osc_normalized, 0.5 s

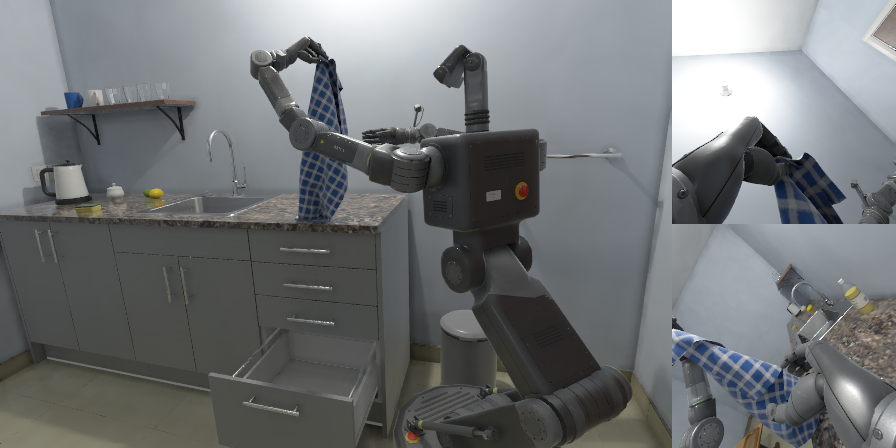R 506 48 1211, -26 97 0, 97 26 -1, 57, tips 15 11 124, 21 83 126, 4 83 125, -12 83 122, -27 82 111. L 489 233 1474, 3 -93 -38, -2 38 -93, 0, tips 9 -38 125, 17 -51 126, 2 -51 127, -13 -47 121, -28 -49 110. Camera -811 829 1250, 88 -41 -24, -43 -90 -6

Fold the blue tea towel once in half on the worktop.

[0.000, 0.000, 0.000, 0.000, 0.000, 0.000, -0.19, 0.000, 0.000, 0.000, 0.000, 0.000, 0.000, 0.000, 0.000, 0.000, 0.000, 0.000, 0.000, 0.000, 0.000, 0.000, 0.000, 0.000, 0.000, 0.000, 0.000, 0.000, 1.00, 0.000, 0.000, 0.000, 0.000, 0.000, 0.000, 0.000, 0.000, 0.000, 0.000, 0.000, 0.000, 0.000, 0.000, 0.000]
